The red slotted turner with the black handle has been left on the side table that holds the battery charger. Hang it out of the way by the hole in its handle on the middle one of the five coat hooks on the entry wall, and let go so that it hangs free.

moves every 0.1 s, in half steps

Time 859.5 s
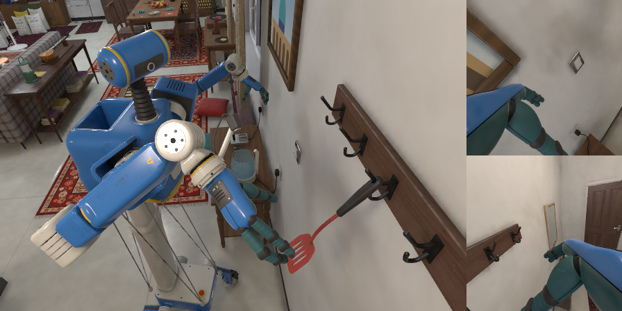C541 R518606322575566506508500400096t515488623i522604625m504606625e413623331 L520690571501600499401501514096t515512623i521394624m504394625e430688590

hold
hold
hold
hold
hold
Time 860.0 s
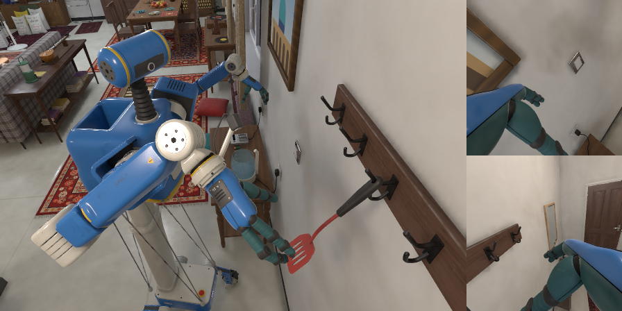C541 R518606322575566506508500400096t515488623i522604625m504606625e413623331 L520690571501600499401501514096t515512623i521394624m504394625e430688590

hold
hold
hold
hold
hold
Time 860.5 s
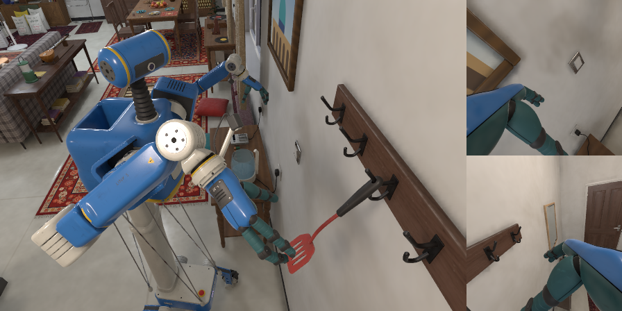C541 R518606322575566506508500400096t515488623i522604625m504606625e413623331 L520690571501600499401501514096t515512623i521394624m504394625e430688590

hold
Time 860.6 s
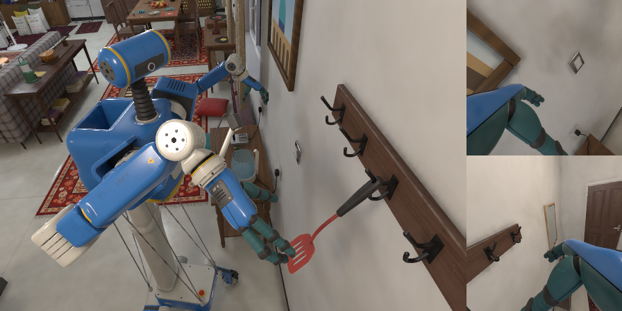C541 R518606322575566506508500400096t515488623i522604625m504606625e413623331 L520690571501600499401501514096t515512623i521394624m504394625e430688590

hold
hold
hold
hold
hold
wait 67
done
